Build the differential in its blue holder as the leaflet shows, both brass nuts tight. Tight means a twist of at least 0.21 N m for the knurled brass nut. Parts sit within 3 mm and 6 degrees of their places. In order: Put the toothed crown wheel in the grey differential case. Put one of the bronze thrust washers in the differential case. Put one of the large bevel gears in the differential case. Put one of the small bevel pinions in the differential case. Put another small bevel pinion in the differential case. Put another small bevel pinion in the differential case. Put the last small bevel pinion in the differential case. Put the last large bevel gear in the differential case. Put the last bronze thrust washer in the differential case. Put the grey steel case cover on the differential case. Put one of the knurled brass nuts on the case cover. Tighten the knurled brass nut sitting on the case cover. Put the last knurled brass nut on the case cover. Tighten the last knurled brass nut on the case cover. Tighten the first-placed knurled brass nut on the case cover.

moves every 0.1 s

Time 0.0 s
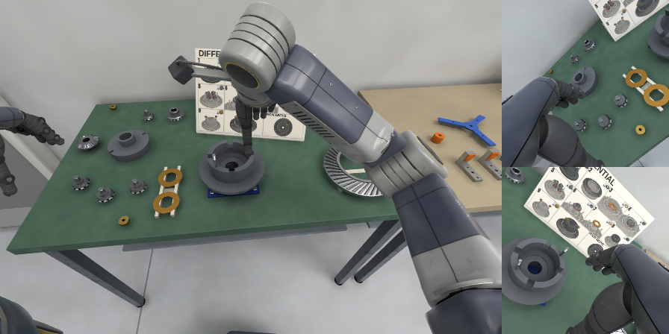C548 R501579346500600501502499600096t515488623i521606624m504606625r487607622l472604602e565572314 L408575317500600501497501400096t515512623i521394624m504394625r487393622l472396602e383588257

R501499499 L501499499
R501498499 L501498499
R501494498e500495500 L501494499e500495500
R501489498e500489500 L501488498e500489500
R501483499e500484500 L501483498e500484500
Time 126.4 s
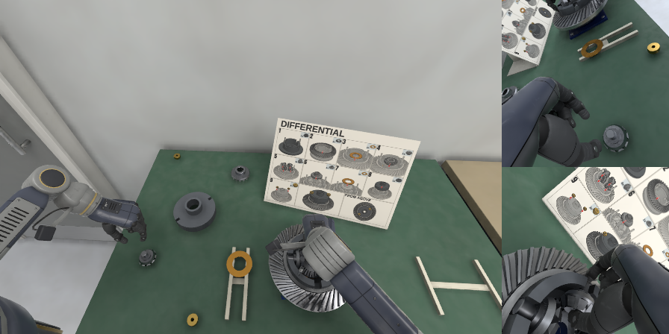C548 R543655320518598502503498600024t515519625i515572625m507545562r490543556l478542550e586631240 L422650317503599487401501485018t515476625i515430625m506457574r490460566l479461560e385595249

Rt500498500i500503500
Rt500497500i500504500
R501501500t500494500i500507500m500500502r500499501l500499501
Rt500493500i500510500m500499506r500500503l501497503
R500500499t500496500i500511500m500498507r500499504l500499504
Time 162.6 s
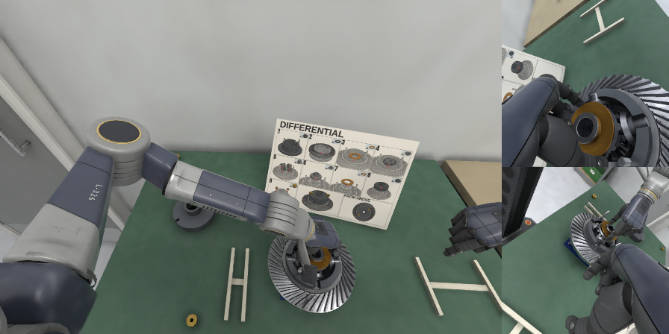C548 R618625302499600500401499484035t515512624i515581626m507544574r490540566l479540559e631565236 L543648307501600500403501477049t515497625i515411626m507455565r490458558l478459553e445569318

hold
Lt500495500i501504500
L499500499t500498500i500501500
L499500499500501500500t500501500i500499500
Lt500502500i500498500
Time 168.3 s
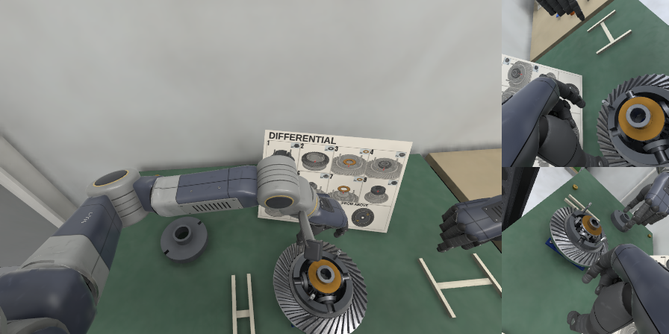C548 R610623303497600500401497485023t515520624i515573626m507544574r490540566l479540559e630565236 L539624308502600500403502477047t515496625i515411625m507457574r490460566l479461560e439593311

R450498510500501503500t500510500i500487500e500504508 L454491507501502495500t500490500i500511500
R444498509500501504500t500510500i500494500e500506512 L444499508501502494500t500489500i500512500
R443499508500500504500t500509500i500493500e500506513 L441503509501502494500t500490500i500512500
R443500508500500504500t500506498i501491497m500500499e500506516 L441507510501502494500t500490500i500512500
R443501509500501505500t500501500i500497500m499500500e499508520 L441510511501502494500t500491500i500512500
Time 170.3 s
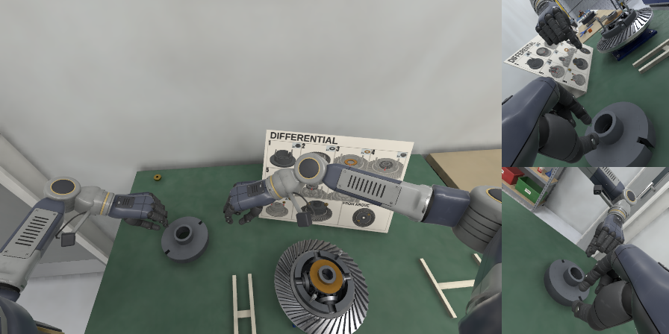C548 R490636323468595496406468488005t515532624i516561626m506544575r490540566l479540559e601584296 L438650326539592505408539490005t515467624i515439625m506457575r490460566l479461559e394609250

R452526509500500504500e458523519
R452525510501500504500e456523515
R454524511501501503500e456522511
R463520509501501503500e463518506
R475514506
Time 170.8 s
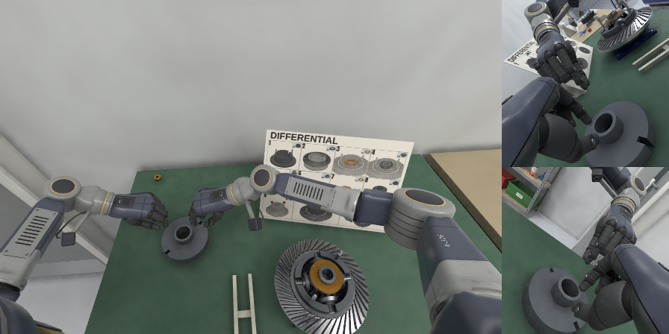C548 R466648328463593495408463489005t515532624i516561626m506544575r490540566l479540559e578595303 L438650326538592505408539490005t515467624i515439625m506457575r490460566l479461559e394609250

R488507504
R498502501501501501500 L502499498
hold
hold
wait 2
L501499499
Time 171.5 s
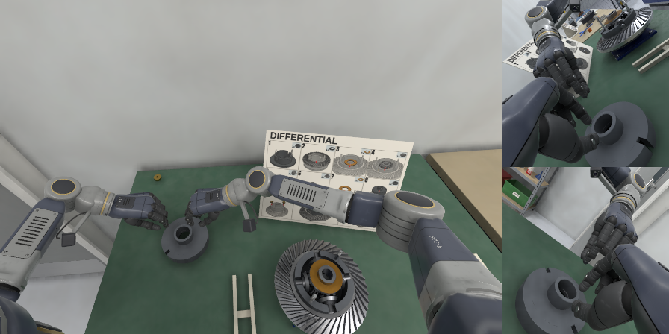C548 R464649329462592496408462489005t515532624i516561626m506544575r490540566l479540559e575597303 L438650326538592505408539490005t515467624i515439625m506457575r490460566l479461559e394609250

R503500499 L502499499
hold
hold
hold
hold
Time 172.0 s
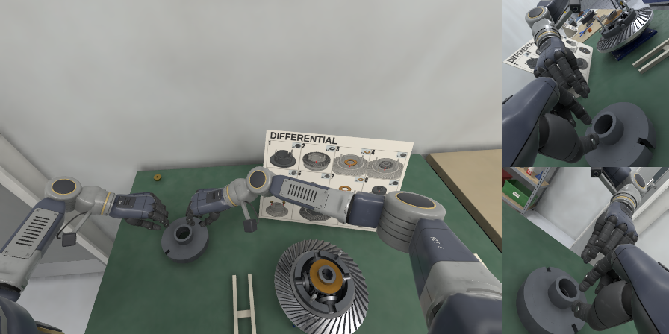C548 R464650329462592496408462489005t515532624i516561626m506544575r490540566l479540559e575597303 L439650326538592505408539490005t515467624i515439625m506457575r490460566l479461559e394610250

R493507498 L506509500
R487516498 L511518500
R485520497 L513521501
R487519498 L512520501
R492516499 L509517499e504504504
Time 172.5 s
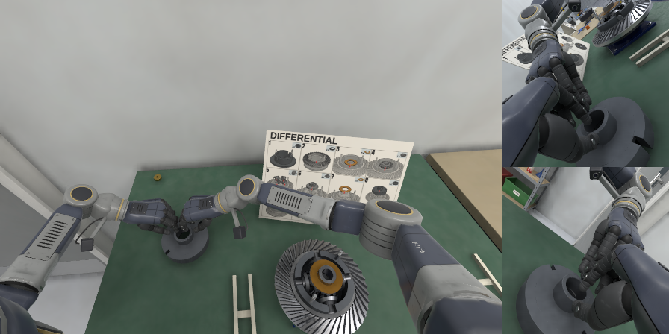C548 R458659328462593496408462489005t515532624i516561626m507543574r490540566l479540559e568602302 L444659327538592504408539490005t515467624i515439625m506457574r490460566l479461559e398613251

R498514498 L504514499
R500512498 L503512498m500499500
R500512497e494504498 L503512498
R499507498m499501501 L502507499
R499502498 L502502499m500499501
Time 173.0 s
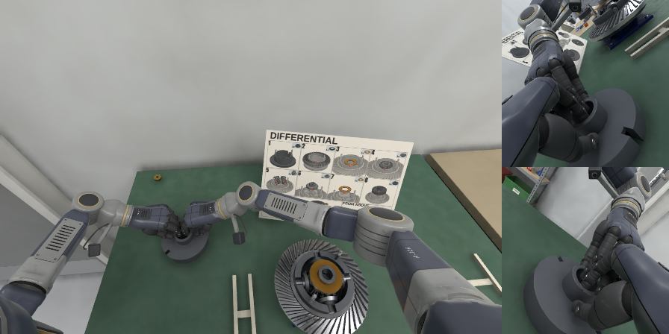C548 R457664328462592497408462489005t515532624i516561626m506543574r490540566l479540559e565606300 L444665327539592505408539490004t515467624i515439625m506457573r490460566l479461559e399615251

hold
Rm500502501
Lm500498502
R500499497m500502502 L504498499t500501500
L505498500
hold
L505498499m500498503
hold
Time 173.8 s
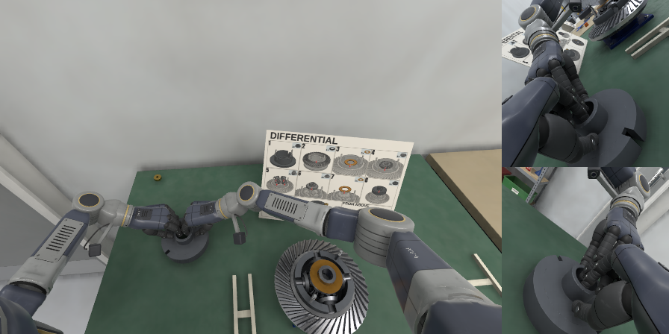C548 R458664329461592497408461490005t515532624i516561626m506543573r490540566l479540559e566606300 L444665327539592505408539490005t515468624i515439625m507457574r490460566l479461559e400615251

Rm499502503
hold
Lm499497503
Rt500503500i500496500m500502502 Lt500497500i501504500m499498502
Rt500504500i500495500m500501501 Lt500496500i501505500m500499501
Rt500504500i500495500 Lt500496500
Rt500504500i501496500 Lt500496500i500505500m500499501
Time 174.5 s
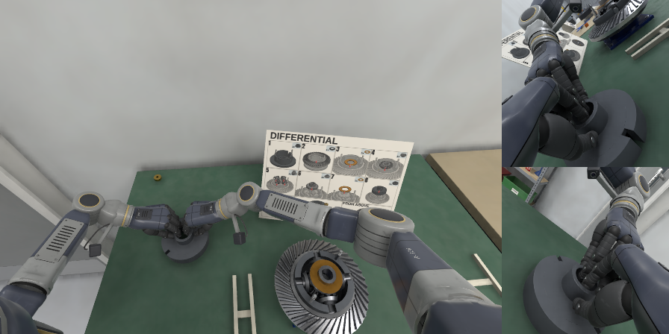C548 R457664329461592497408461490000t515536624i516558626m506543573r490540566l479540559e566606300 L445665327539592505409539490000t515465624i516443626m507458573r490460566l479461559e400615251

Rt500504500i500500499m500501501 Lt500501500i500503500
Rt500504500 Lt501487496i502513495m500499500r500500499l500500499
Rt501512496i502485495m500501500r500500499 Lt503474488i505526486m500499498r500500497l501500497
Rt503524489i505472488m500500498r500500497l500500498 Lt504464481i507533479m500500497
Rt505534481i508463479m500500497 Li507531480m500500497r500500497
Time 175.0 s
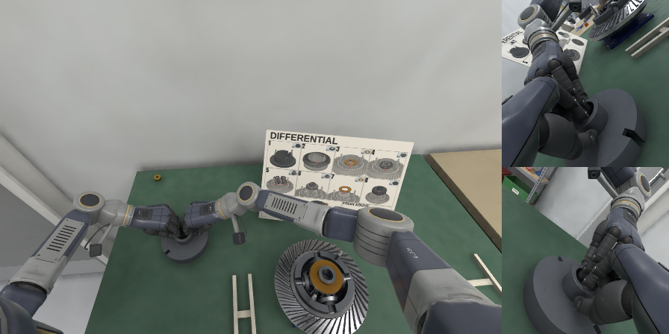C548 R457664328462592497408462490000t515538624i516554625m506543572r490540564l479540558e565606300 L445665327538592505408539490000t516462624i517447625m506458570r490460563l479461557e400615251

Rm500500497r500500497l501500497 Li507532481m500500497r500500497l501500497
Rt505535481m500500497r500500497 Lt504466482m500500497
Rm500500497l501501498 Lm500500497r500500497
Rm500500497r500500497l500500498 Li507533480m500500497r500500497l500500498
R500497496 L503496499
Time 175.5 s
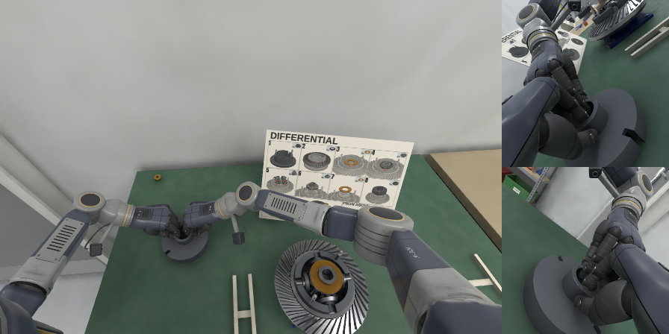C548 R457664328462593497408462489000t515539624i516554625m506543567r490540560l479540554e565605300 L445665327538592505408538490000t516462624i516447625m507457566r491460559l479461553e400615251

R500490496m500500497r500501497l500500498 L503489499
R499480497 L503480499i507532480m500499498r499499498l500499499
R500467498 L502467499
R501458498i507467480m500501498r500501498l500501498e509477513 L503458497e488488500
R501455498 L503451497m500499499r500499499l500499499e487486502
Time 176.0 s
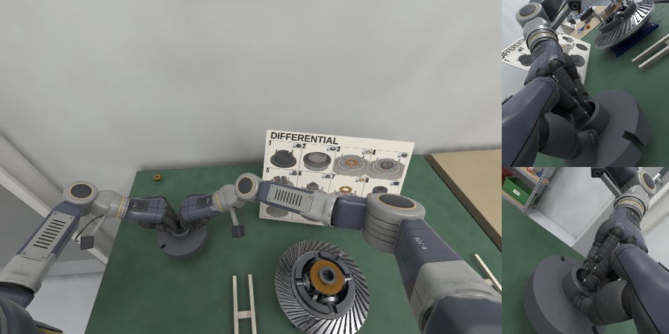C548 R458653327463593497408463489000t516538624i517553625m506544564r490541557l478541552e569599303 L445653326537593504408538490000t516463624i517447625m507456564r490460557l479460552e397612250

R501452498 L504451498e489487504
R507454496m500501499r500501499l500501499 L510454496e492489503
R515457493 L518458493r500498499l500499499e494491502
R526464489500499501500 L528465490e497496501
R534471485 L537473487e500500501
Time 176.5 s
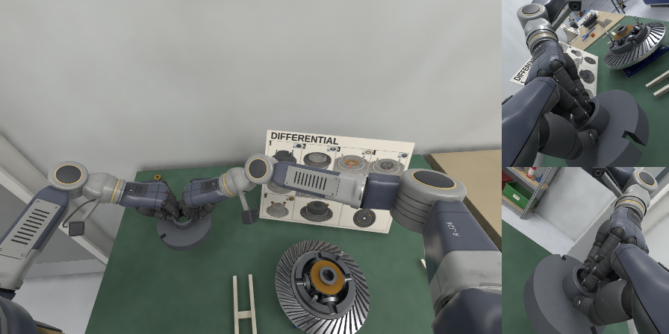C548 R466634325463593497408463488000t516538624i517553625m506545563r490542556l478542551e579586306 L454634324537593504408538490000t516463624i517447625m507456563r490457556l478458551e393608250

R539478483 L542479483e502503501
R540483483 L544482481500499498500e503505500
R540485482 L544485481e504505502
R541485481 L543485481e505504506
R542485481 L543486482e505504510
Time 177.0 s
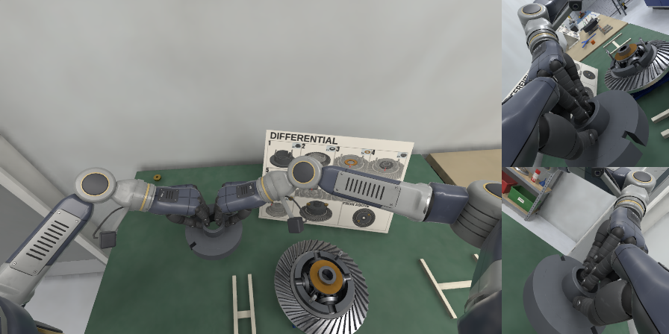C548 R487628317463593497408463488000t516537624i517553625m506545563r490542556l478542551e600583297 L475628316538593504408538489000t516463624i516447625m507456563r490457556l478458551e394610250

R543485482 L543487483e505503514
R543485482499499501500 L544487483e506502518
R542485482 L544486483e507502522
R541485483 L543487482e508502525
R539486483 L542487482e511502527
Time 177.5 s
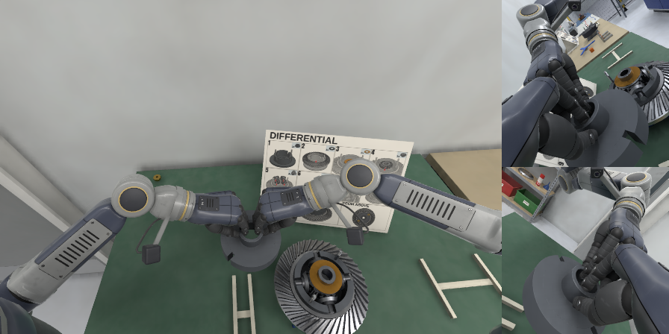C548 R510622310463593496408462488000t516537624i517553625m506545563r490542556l478542551e617581279 L498623308538593504408538489000t516463624i517447625m507456563r490457556l478458551e397611261

R539488483 L541488482e514502529
R540490483i507468481 L541490483501499499500e518504530
R541493483 L543493482e523506531
R541495482 L543494482e528507530
R540496481 L542494482e532508527
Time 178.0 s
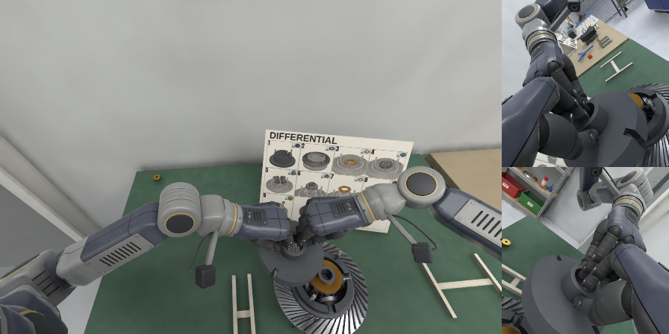C548 R533621302462593496408462488000t515538624i517553625m506545563r490542556l478542551e627581256 L521621300537593505408538488000t517463624i516447625m507456563r490457556l478458551e408613277

R540496481500499500500 L541494484e535508525
R540495482 L541495484e537507524
R537496483 L538496485e537506519
R526502487t506537480 L527501489e526506509
R513507491499499501500 L515506493t502465481m500499500e512506500
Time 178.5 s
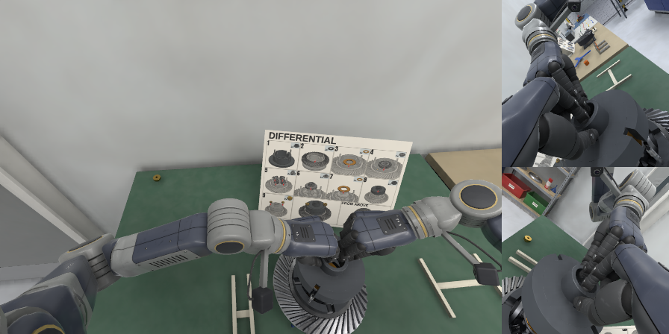C548 R551622295462593496408462487000t515538624i517553625m506545563r490542556l478542551e628580237 L539623294537593505408537488000t517463624i517447625m507455563r490457556l478458551e425617288

R502505495 L504504497e503504498
R497499497 L499498499e500501500
Le500500501
L499495498
R497496496500500500500
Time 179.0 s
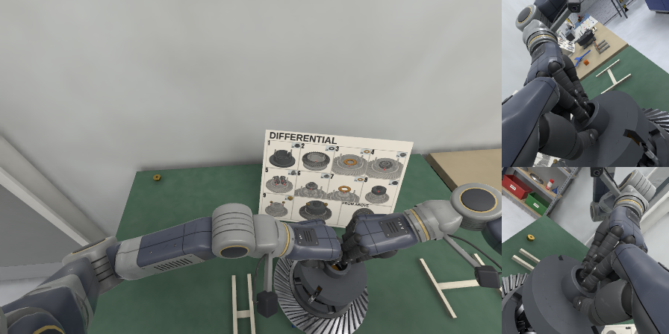C548 R553624295463593496408462487000t515538624i517552625m506545563r490542556l478542551e628581235 L540624293537593505408538488000t516463624i516447625m507455563r490457556l478458551e427618287

R496496495501500498500 L498498497501500497500
R494497495502500497500 L496500497502501494500
R494498495501501497500 L495500498
R495499496 L496500499
L498499499t501466482
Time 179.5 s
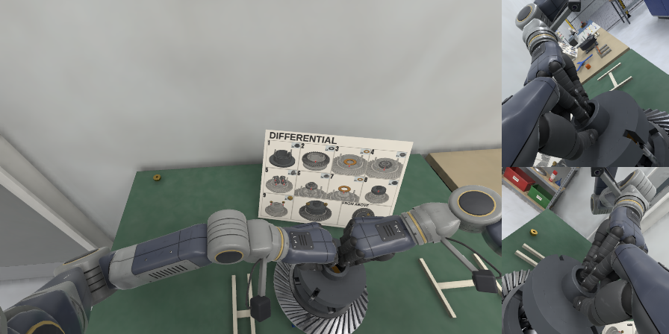C548 R552625294467594498406467487000t516538624i517553625m506545563r490542556l478542551e629580235 L540626293542591506410542489000t516463624i516447625m507455563r490457556l478458551e424620283

hold
R497496497
Ri507469482
hold
R496495498501499501500 L498496499501499499500
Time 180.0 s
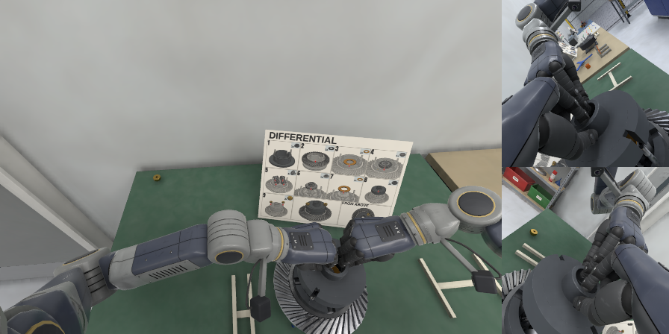C548 R552625294467594498406467487000t516538624i516553625m506545563r490542556l478542551e628580235 L540626293541591506410542489000t516463624i517447625m507455563r490457556l478458551e424620282

R496496498501498501500 L498496499502498499500
R497497498 L498497499
R497497498500499501500 L498498499
R497498498 L498498498
R497498497 L498498498
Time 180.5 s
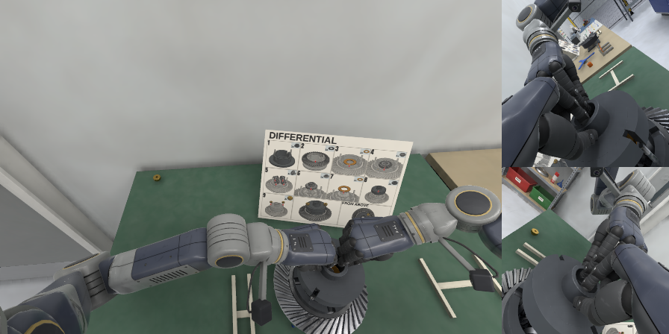C548 R552626295467594498407467485000t516538624i516553625m506545563r490542556l478542551e628581236 L540627293541591508410542488000t516463624i516447625m507455563r490457556l478458551e424621281

R497497497500499501500 L498498498500499499500
R497497497500498501500 L498498498
R497497497500500501500 L498498499501501499500
R497497497500503500500 L498498500501503499500
R497497497500502500500
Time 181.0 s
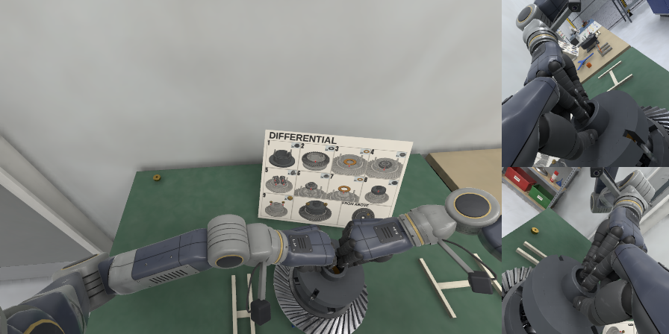C548 R552627294467594499407467486000t515538624i516553625m506545563r490542556l478542551e628581235 L540628293542591507410542489000t516463624i516447625m507455563r490457556l478458551e424621280

R497497497500499501500 L498497499500499499500
R497498497 L498498498
R497498497 L498498498
hold
L498497499
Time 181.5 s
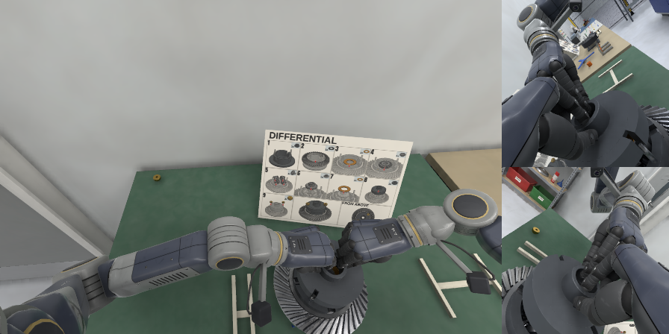C548 R552628294467594498407467485000t516538624i516553625m506545563r490542556l478542551e628582235 L540629293542590508410542488000t516463624i516447625m507455563r490457556l478458551e424622279

hold
hold
R497503498 L499503499e498499500
R497510499499499501500t506537479 L499510499500500500500e496500497
R497511499 L499511499e496502495
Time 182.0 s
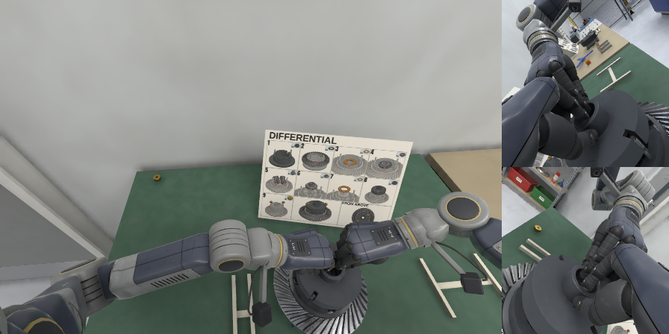C548 R552632295466594497407466485000t516538624i516553625m506545563r490542556l478542551e627584236 L540633293541591508410542487000t516463624i516447625m507455563r490457556l478458551e423622279

R497508498 L498509499500500499500e496501496
R497506497 L498507499e496500497
R496505497 L497506499e496500497
R496505497 L498506499e497500498
R497506497 L498507499e497500498
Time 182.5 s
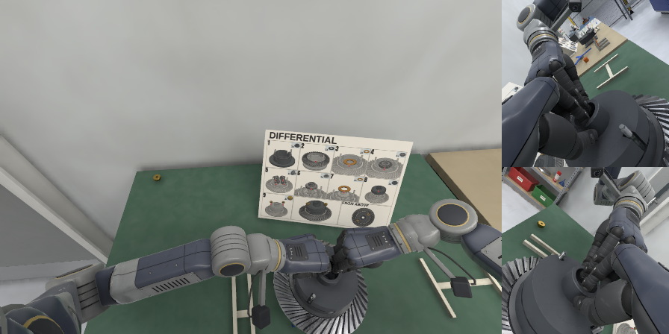C548 R552638295466594497407466485000t516538624i516553625m506545563r490542556l478542551e627586236 L540639293542591507410542487000t516463624i516447625m507455563r490457556l478458551e421623276

R497502498 Le498499499
hold
R496499498499500500500
hold
hold
R496501498t504528487i505475487 L499502500t500474488i505525487
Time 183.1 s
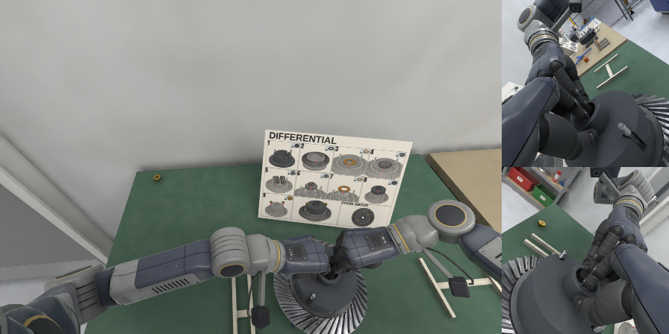C548 R552638295467594497407466485000t516539624i516553625m506545563r490542556l478542551e626587237 L540639293542590507410543487000t516462624i516447625m507455563r490457556l478458551e421623276

Rt501510497i501491497 Lt500491497i502509497
Rt500499500i500501500 Lt500501500i500499500
Rt500498500i500502500 L499502500500500500500t500502500i500498500
Rt500498500i499504500 Lt500503500i499497500
Rt500498499i499504500 L498502499t500503500i499496500
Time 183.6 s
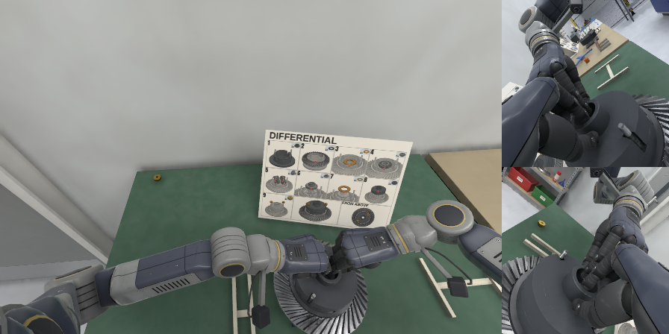C548 R552639295466594497407466485001t515534624i516555625m506545563r490542556l478542551e626587237 L540639293543590508411543487002t516466624i516444625m507455563r490457556l478458551e421623276

Rt500497500i499506500m500498503r500500503l501498504 L498501499
R498497498m500497505r500499503l500499503 L498499499
R499491498t500498500m500499507r500498507l501498506 L498492499
R499483498i500503500m500500504r500499504e504490500 L498483498
R502477499t500501500m500500503l500500503e505486500 L496478498i500499500
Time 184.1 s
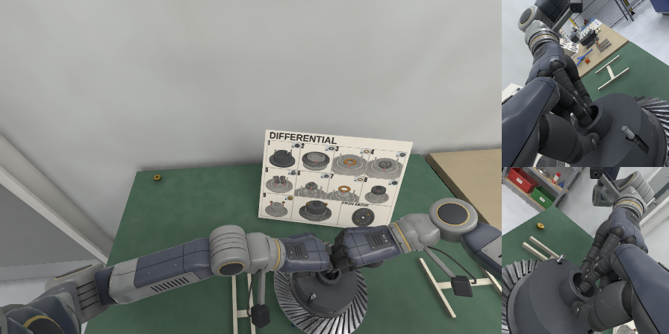C548 R552635295466594497407466485005t515531624i516560625m507543570r490541562l479539556e627585237 L540636293542590508411543487005t516468624i516442625m507455563r490457556l478458551e422623277

R506475500m500500502r500500502l500500502e504487499 L492476498
R516475501m500500502l500500502e503487495 L481476498i500499500m500500502r500502502l500501501
R524476501m500500502r500500502e503486493 L472476497t499500500i499498500m500503505r500502506l501502505
R524479501m500500502r500500502 L472480496m500501504r500500505l500502504
R519485501l501500501 L479486496m500501507r500501503l501502504
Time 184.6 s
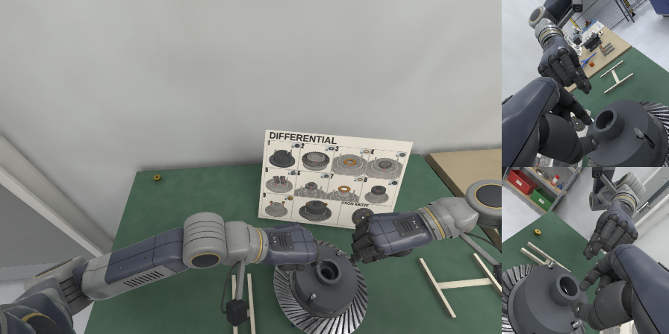C548 R561623296466594497407466485005t515532624i516562625m507542573r490541564l478539559e629578234 L530623292542590508411543487005t515468624i516440625m507457567r490459560l478460554e415618277

R511492500i500499500m500501502 L489493498i500499500r500500502l501501505
Rr500500501 L496498499m499500505r500500502
Lr500500502
Lm500500502r500500502
Lr500500502
L499499499m500500501r500500502
